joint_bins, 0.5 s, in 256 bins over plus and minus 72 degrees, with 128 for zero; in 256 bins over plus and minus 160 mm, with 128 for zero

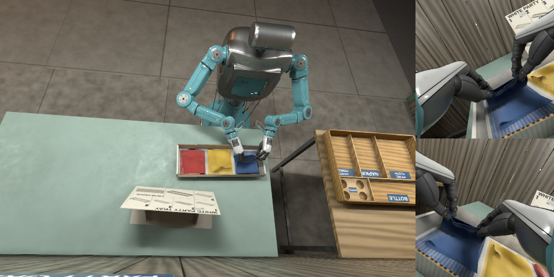R joints 61 35 -62 108 16 -52 72, 608 -58 876, 33 40 -85, 92 9 39, 0, tips 14 41 126, 22 53 127, 5 53 126. L joints 56 23 -58 109 1 -70 75, 599 34 876, 40 -31 -87, -92 -9 -39, 0, tips 14 -40 125, 21 -51 126, 4 -51 125. Torso joints 223. Base. Camera 1059 -404 2076, -42 11 -90, 0 99 13

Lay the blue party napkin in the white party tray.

120 130 126 129 116 135 133 0 128 128 128 128 128 128 128 128 128 121 129 123 129 115 131 135 0 128 128 128 128 128 128 128 128 128 128 128 128 128
